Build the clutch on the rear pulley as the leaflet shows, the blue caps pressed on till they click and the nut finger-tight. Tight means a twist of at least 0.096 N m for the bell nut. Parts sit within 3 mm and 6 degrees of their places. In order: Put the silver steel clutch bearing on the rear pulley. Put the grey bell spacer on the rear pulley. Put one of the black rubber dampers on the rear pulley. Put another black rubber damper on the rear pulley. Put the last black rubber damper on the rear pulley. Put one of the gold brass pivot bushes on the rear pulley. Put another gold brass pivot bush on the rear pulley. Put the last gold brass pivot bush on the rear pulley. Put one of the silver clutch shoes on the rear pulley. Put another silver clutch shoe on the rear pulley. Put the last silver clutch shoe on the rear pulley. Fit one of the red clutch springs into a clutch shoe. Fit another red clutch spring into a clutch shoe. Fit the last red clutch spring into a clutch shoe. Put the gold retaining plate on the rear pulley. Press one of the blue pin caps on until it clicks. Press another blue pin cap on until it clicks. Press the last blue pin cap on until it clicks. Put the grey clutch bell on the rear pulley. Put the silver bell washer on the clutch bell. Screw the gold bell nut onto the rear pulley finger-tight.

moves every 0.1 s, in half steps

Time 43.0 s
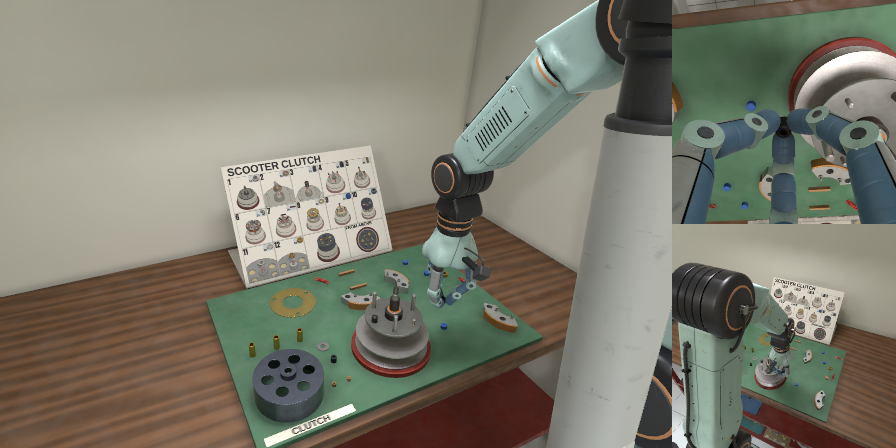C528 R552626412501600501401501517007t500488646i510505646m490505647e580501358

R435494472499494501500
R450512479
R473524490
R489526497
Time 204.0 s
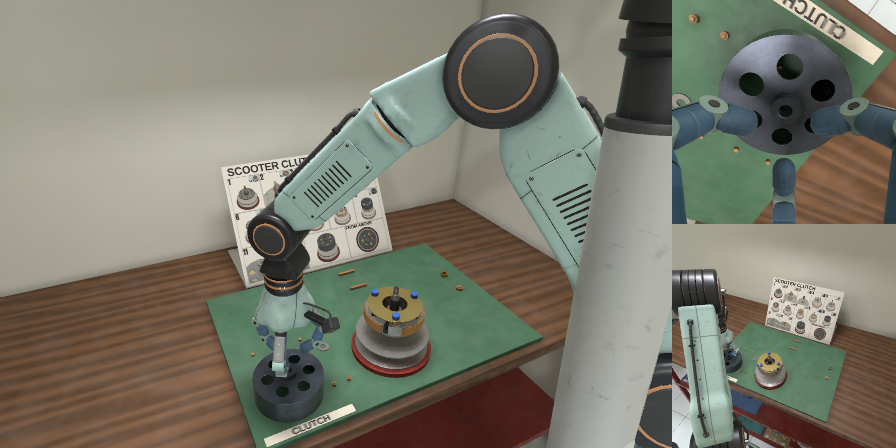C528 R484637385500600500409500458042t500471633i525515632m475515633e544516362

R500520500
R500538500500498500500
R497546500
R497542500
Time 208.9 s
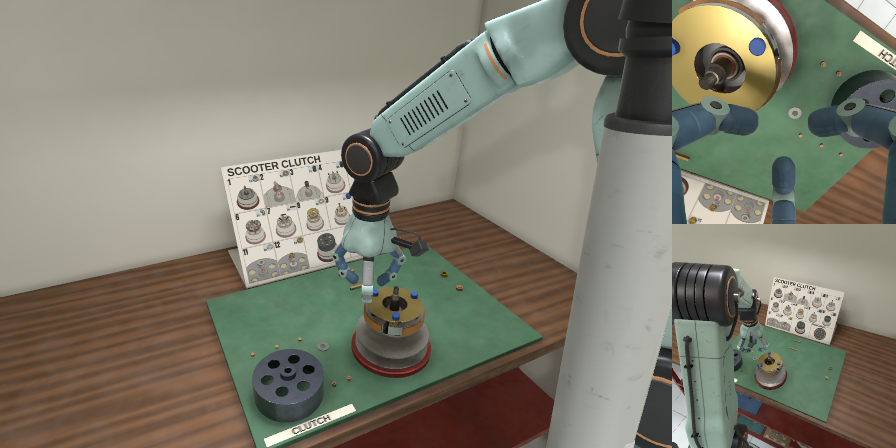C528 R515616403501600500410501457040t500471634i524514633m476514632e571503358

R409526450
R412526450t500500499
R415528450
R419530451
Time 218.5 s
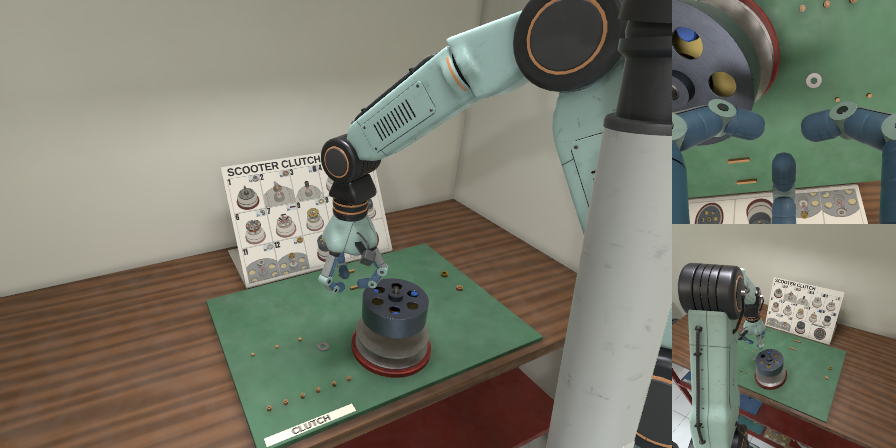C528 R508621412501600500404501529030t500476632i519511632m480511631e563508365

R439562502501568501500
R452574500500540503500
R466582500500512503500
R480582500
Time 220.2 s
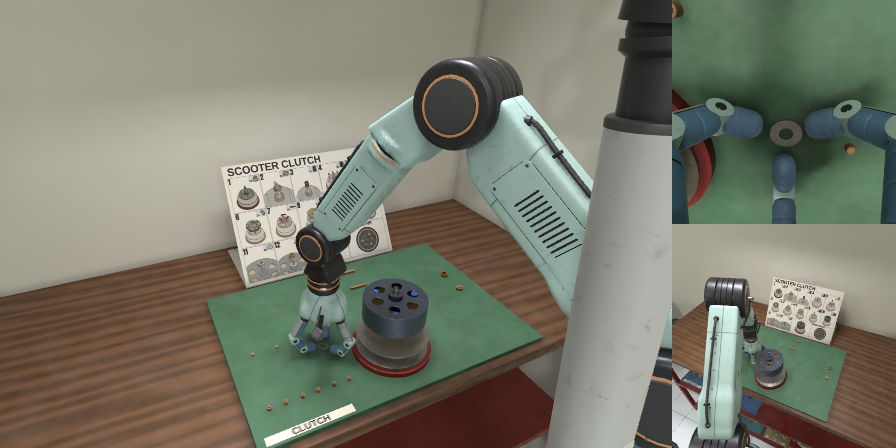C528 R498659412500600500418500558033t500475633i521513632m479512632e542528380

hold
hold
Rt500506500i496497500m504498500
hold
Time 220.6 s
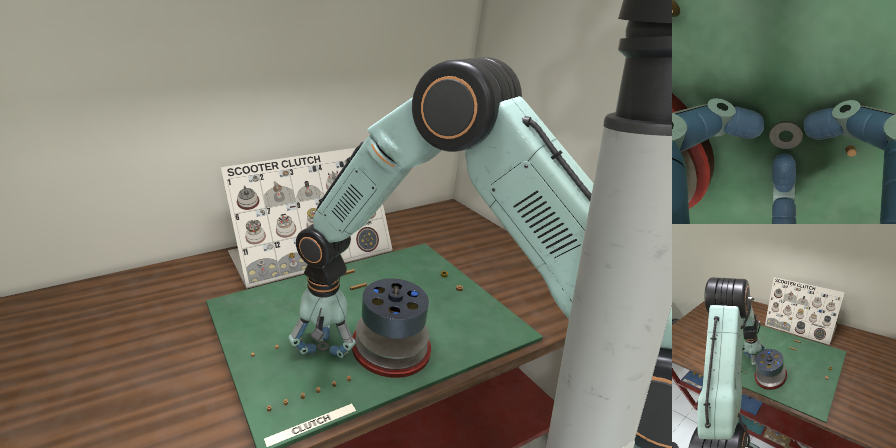C528 R498659412500600500418500558029t500477633i520512633m480512632e542528380

Rm504498500
Rt500503500i496498500m504497500
Rt500503500i496498500m504497500
Rt500503500i496498500m504497500
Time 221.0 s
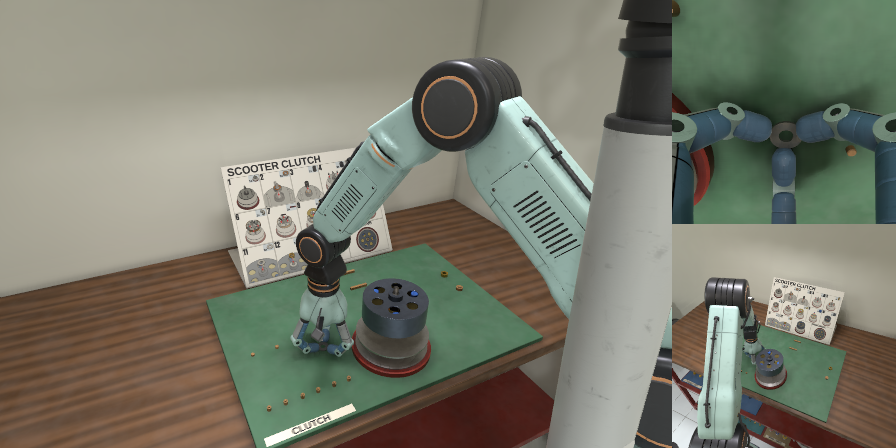C528 R498659412500600500418500558019t500482633i515509633m485509632e542528380

Rt500504500i496498500m504498500
Rt500501500i498499500m502499500
Rt500501498i497498498m503499498
Rt500503497i495497496m505497496
hold
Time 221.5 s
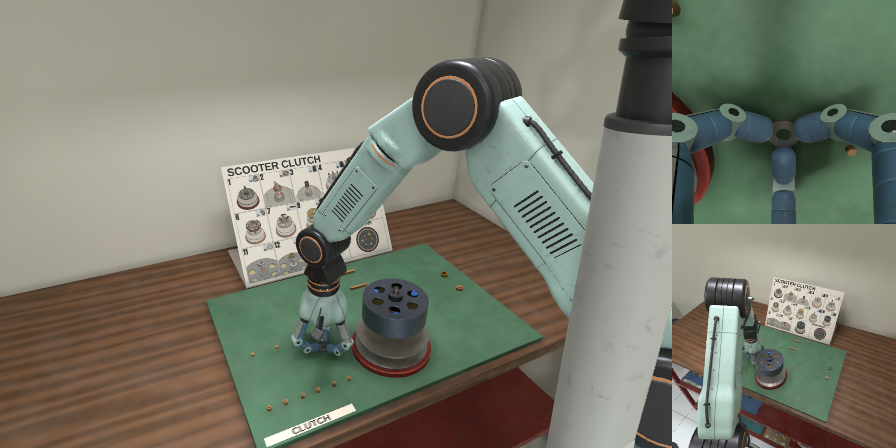C528 R498659412500600500418500558018t500483633i515508633m485508633e542528380

Rt500503498
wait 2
Rt500502499i498499498m502499498
R503500500t500501500i499500500m501500500
Rt500498500i502501500m498501500
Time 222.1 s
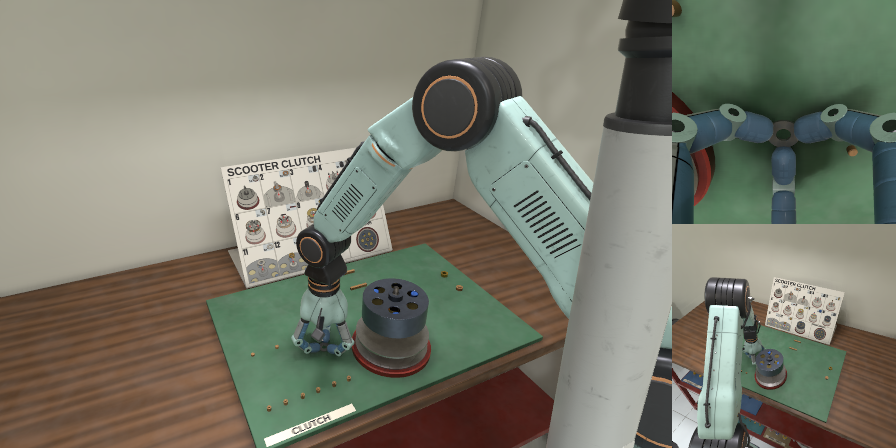C528 R498659412500600500418500558018t500483633i515508633m485508633e542528380

Rt500495500i504502500m496502500
Rt500492500i508504500m492504500
Rt500494500i506504500m494504500
hold
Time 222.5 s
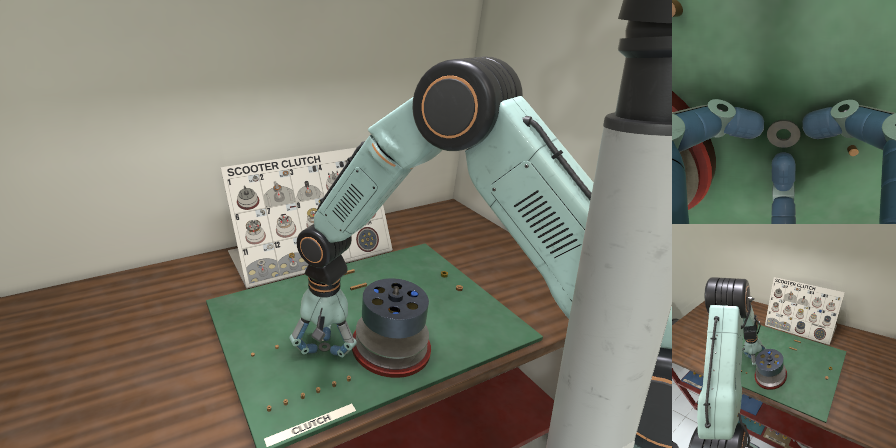C528 R498659412500600500418500558033t500475633i521512633m479512633e542528380

Ri501501500m499501500
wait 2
R499498501
hold
R500486500
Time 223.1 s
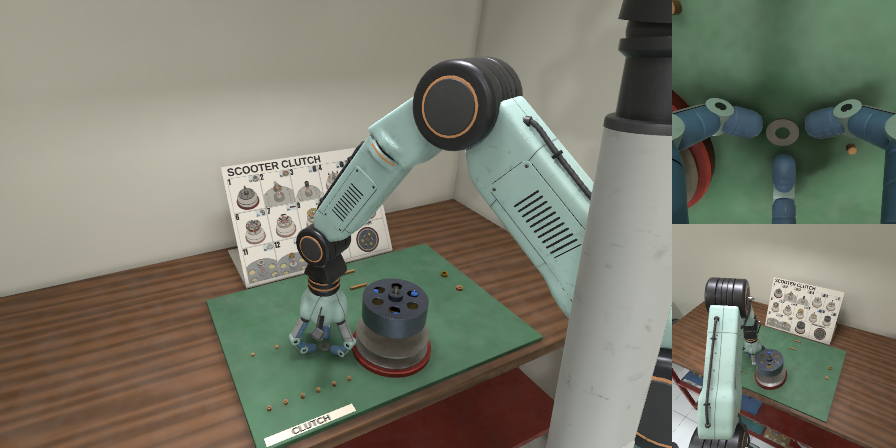C528 R498658413500600500418500558034t500475633i522513633m478512633e542528380

R501464499
R501452499
R500454500
R499470501
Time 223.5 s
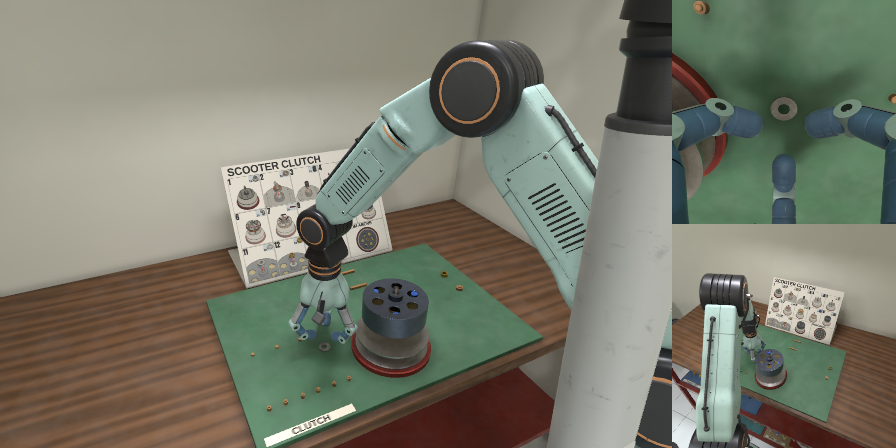C528 R498649413500600500418500558034t500475633i522513633m478512633e546523377

R500494500
R500508500
R500506500
hold
hold
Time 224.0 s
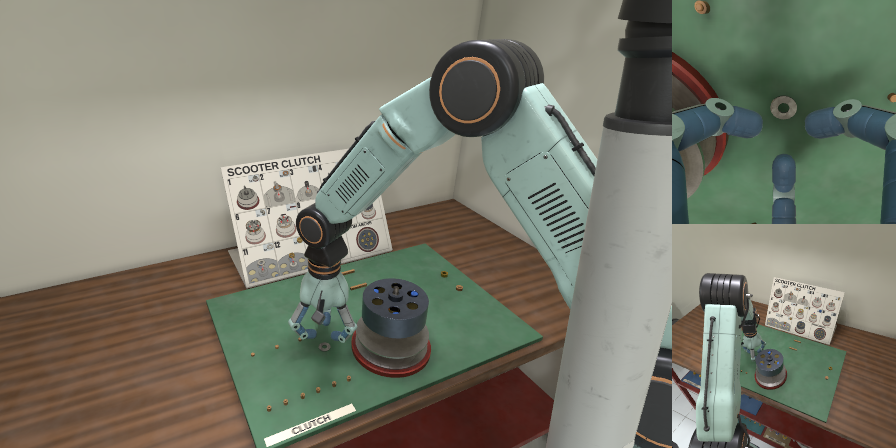C528 R498649413500600500418500558034t500475633i522513633m478512633e546523377

R501520499
R503540497
R501544499
R501536501
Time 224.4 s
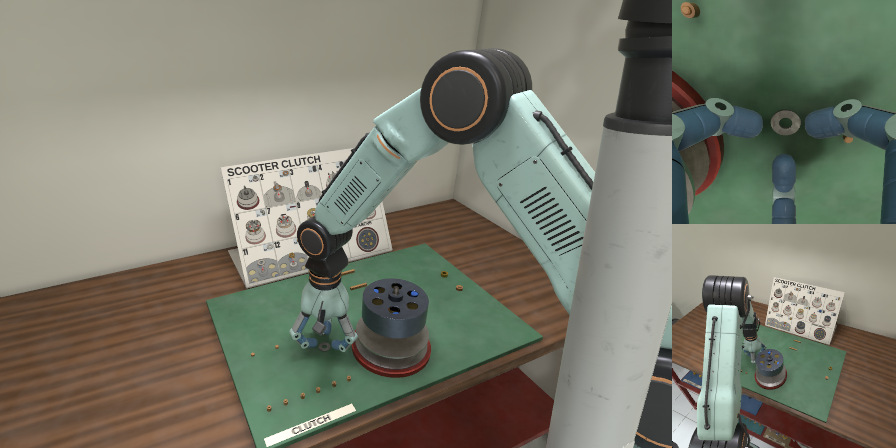C528 R499656412500600500418500558034t500475633i522513633m478512633e543526379

R500524503
hold
R500502500
Rt500506500i496498500m504498500
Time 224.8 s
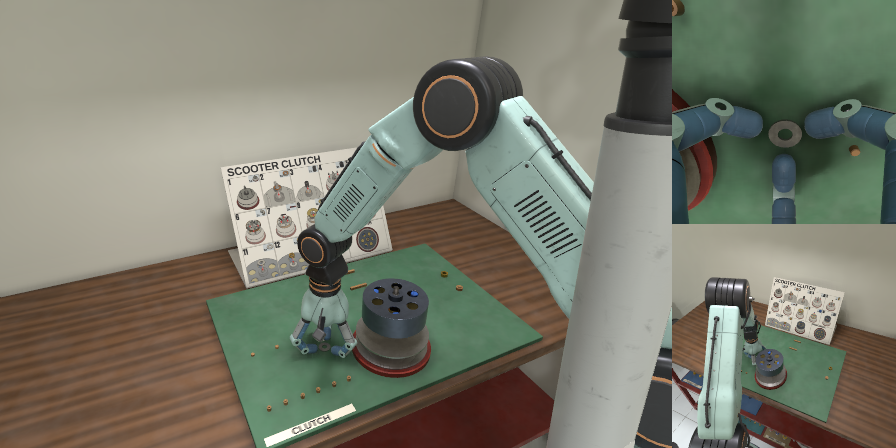C528 R499659412500600500418500558034t500475633i521512632m478512633e542528380

hold
Ri496498500m504498500
Rt500503500i496498500m504498500
Rt500503500i496498500m504497500
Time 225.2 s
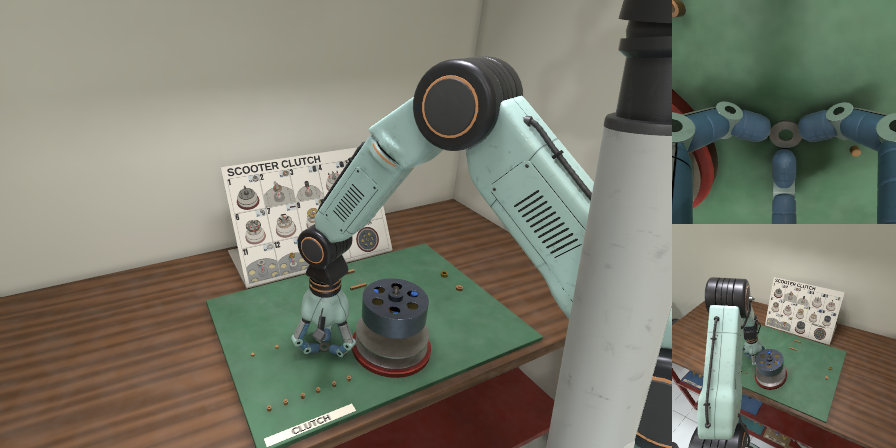C528 R499659412500600500418500558022t500481633i517510633m483510633e542528380

Rt500503500i496497500m504497500
Rt500503500i496497500m504497500
R500500500t500504500i501500500m504498500
R500492500t500500499i498499499m502499499
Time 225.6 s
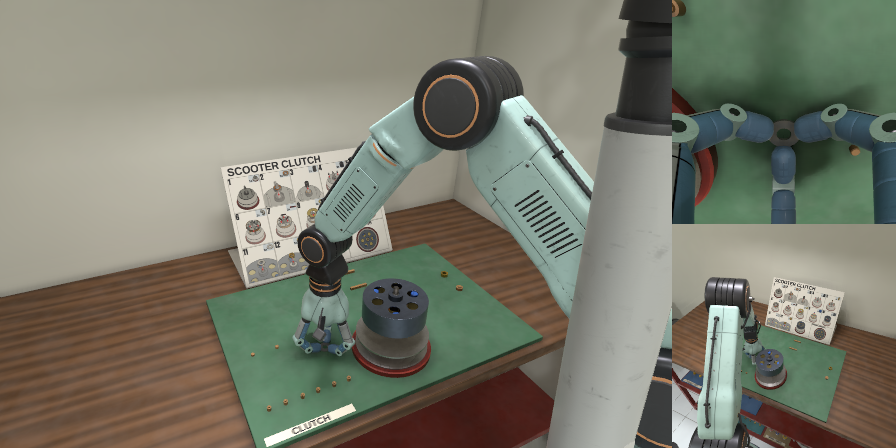C528 R499659412500600500418500558017t500483633i515509633m486508634e542528380

R501480499t500502497i495497496m505498496
R500458500t500501498i495498497m503498497
R501438504
R507414504
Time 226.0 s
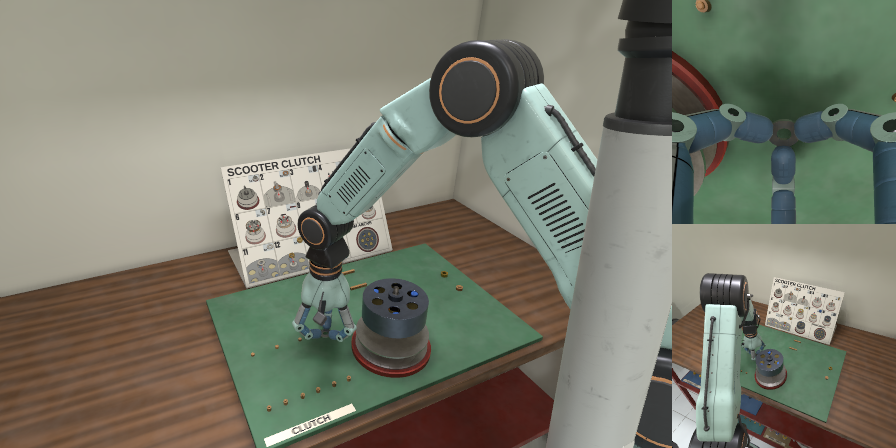C528 R499650413500600500418500558018t500483632i515508633m486508633e546523377

R513398501
R527394501
R545406500i495497497m504498497
R568418500t500503499m505498497
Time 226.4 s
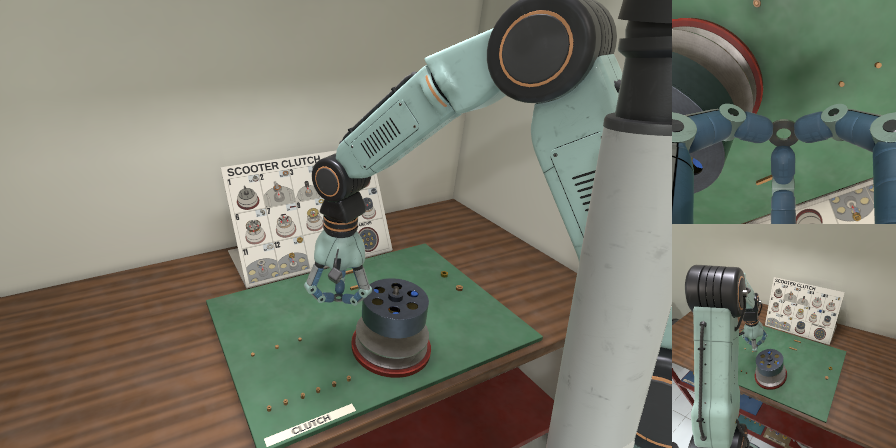C528 R507626413499600501418499557018t500482632i515508633m486507633e558512369

R583432498
R592446498t500503498
R589462501
R571488502
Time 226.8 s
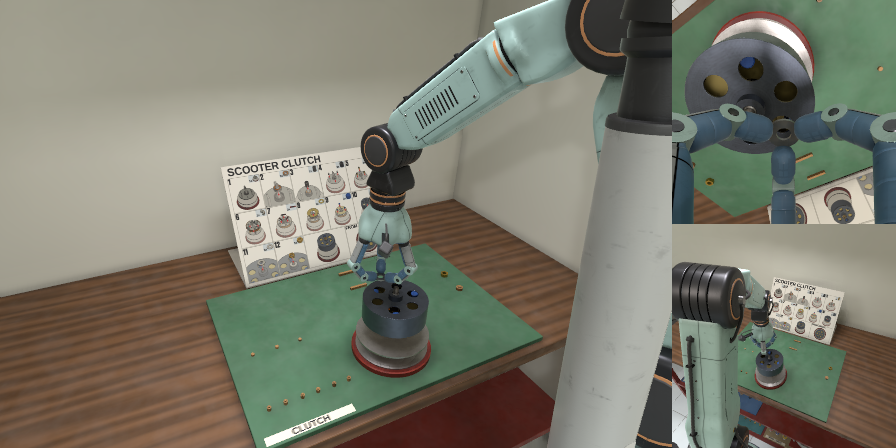C528 R526615413499600501418499558018t500482633i515508633m486508633e573503360

R550510501
R530524501
R513526501
R506518500
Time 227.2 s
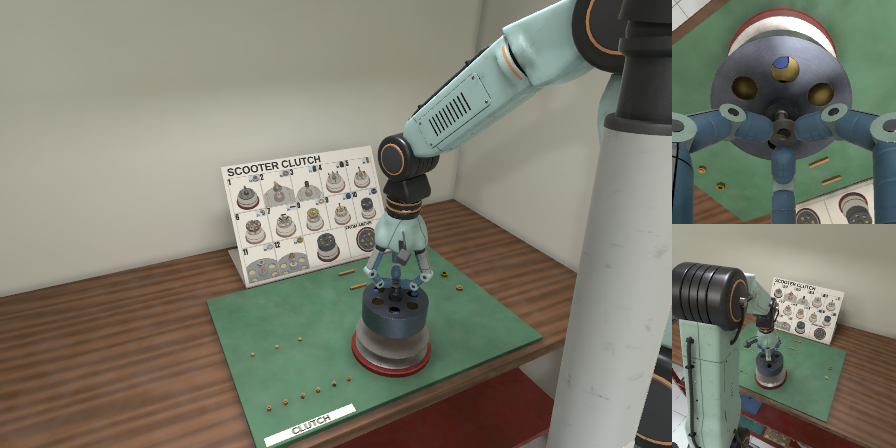C528 R532620413500600500418500558018t500482632i515508633m486508633e575503360

hold
hold
hold
R499504501
R500510503
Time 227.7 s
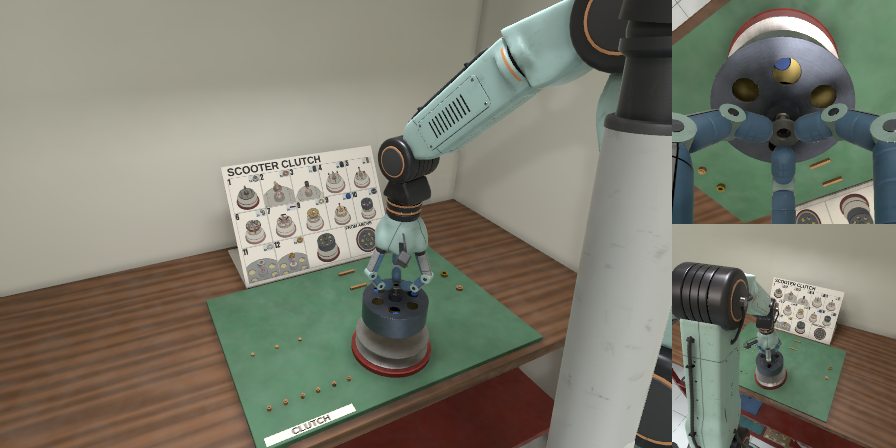C528 R532620413500600500418500558018t500482632i515508633m486508633e574503360

R503514503
R504516501501500501500
R501514501
R500512500t500502499i496498498m503498498
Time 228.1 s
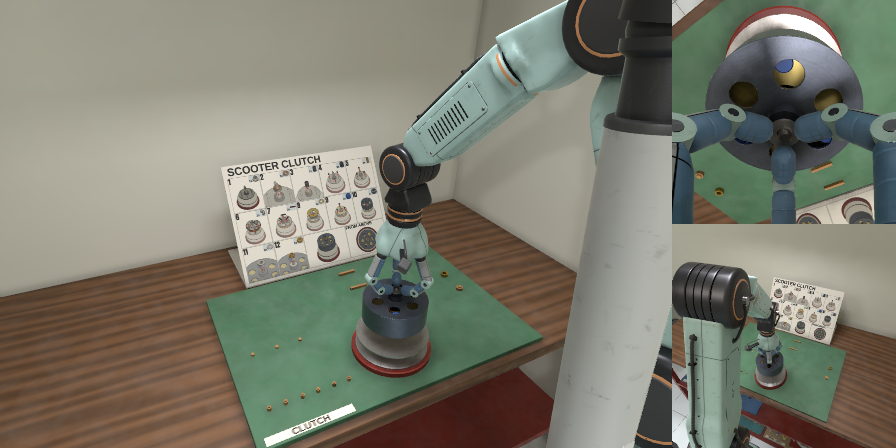C528 R532623413500600501418499558018t500483632i515508633m486508633e573504362

Rt500501499i498499499m501499499
Rt500499500i501501500m499500500
Rt500496500i503502500m497502500
Rt500494500i505503500m495503500
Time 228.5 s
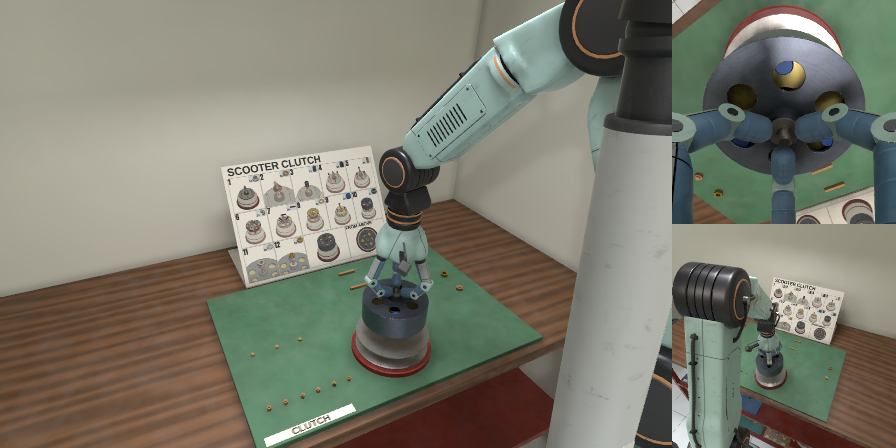C528 R532624413499600501418499558020t500481632i516509633m485508632e573504362

Ri505503500m494504500
Rt500497500
hold
hold
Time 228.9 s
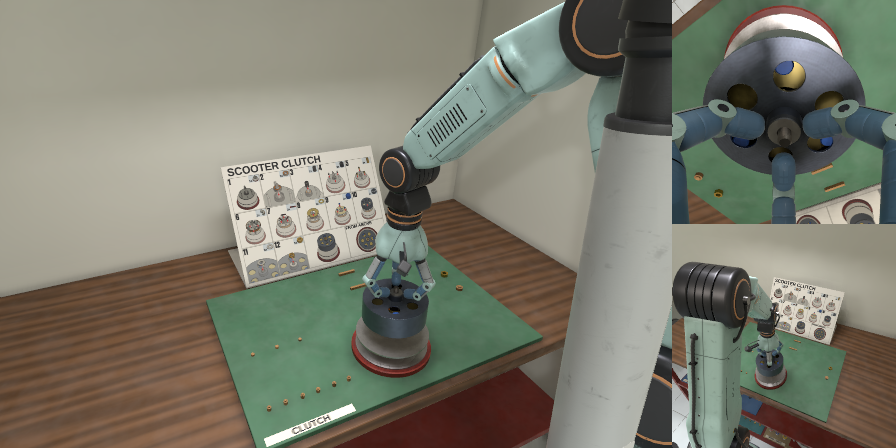C528 R532624413499600501418499558032t500476632i521512633m479512633e573504362

hold
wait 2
R503480503
R509458511t500501500i499500500m501500500
R524456535t500503499i496498498m504498498
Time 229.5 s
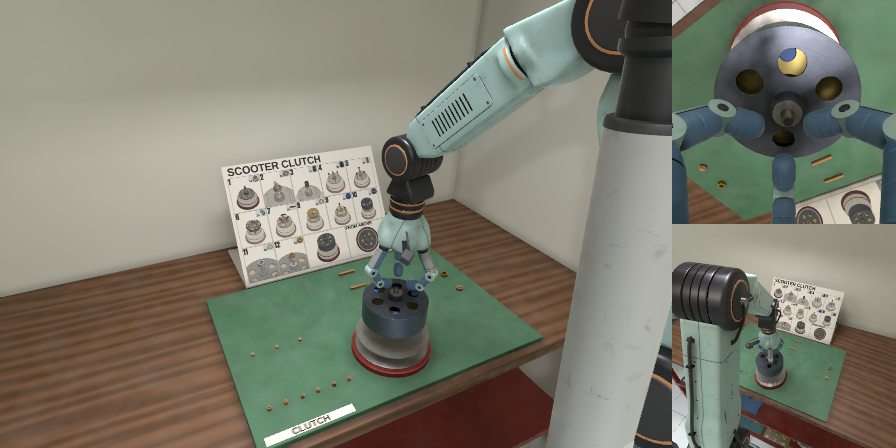C528 R533620414499600501418499557031t500476632i521512633m479512633e575503360

R538466561500494500500t500501500i499500500m501500500
R547488580499472499500t500502499i497498498m502499498
R551512587500448497500t500503499i496498498m503498498
R553526586501436499500t500500501i500500501m500500501
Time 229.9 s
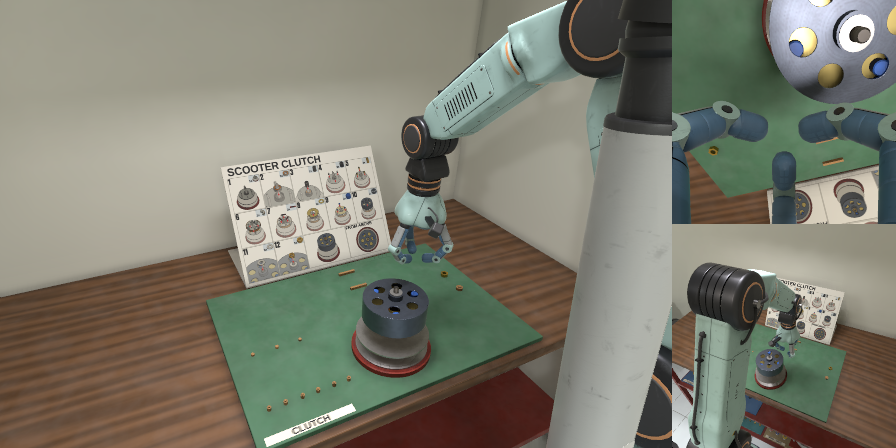C528 R543617430500600500408500539025t500479632i517510631m482511631e576505367

R557532582501434499500t500499501
R558536580501434499500
R556536580501436499500
R554538585501436499500
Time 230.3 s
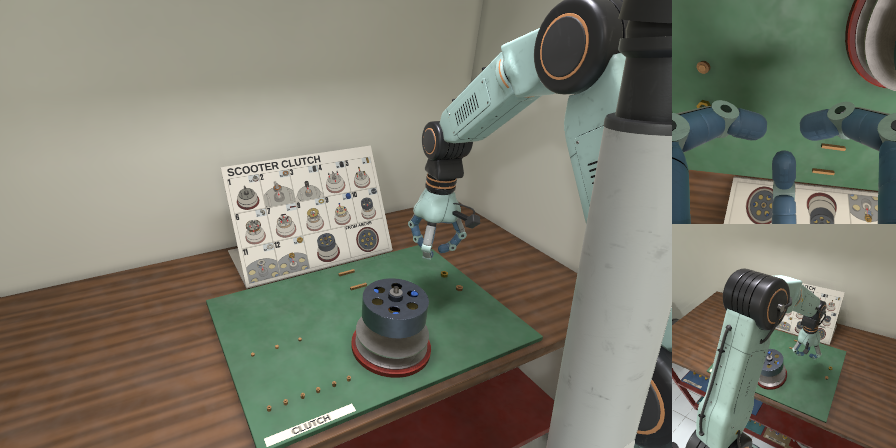C528 R557625451500600499401500484027t500478633i518511633m481511633e576512381

R554540587503436500500
R551542585503436500500
R548542579501440499500
R543546570501456499500
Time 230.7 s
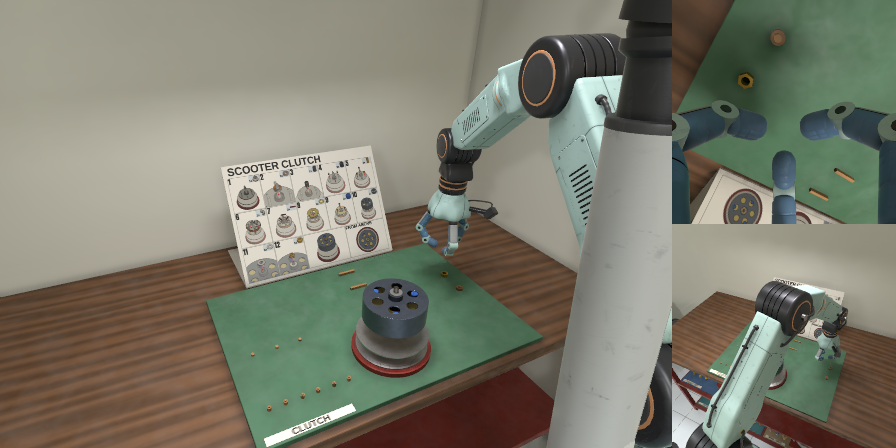C528 R568634469500600499418499442027t500478633i518511633m481511633e579523395

R536550558503478500500
R524550541503492500500
R514550528
R506542514
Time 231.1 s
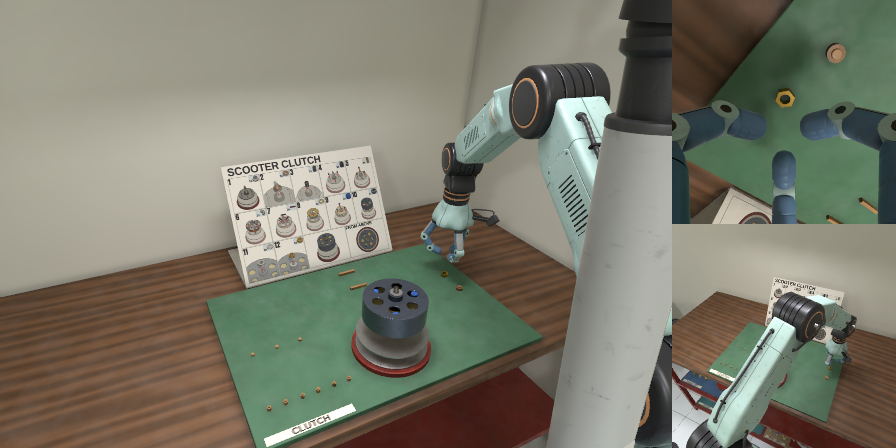C528 R573645477500600500422500437027t500478633i518511633m481511633e581533405

R503530503
R501514499
R500504500
hold
hold
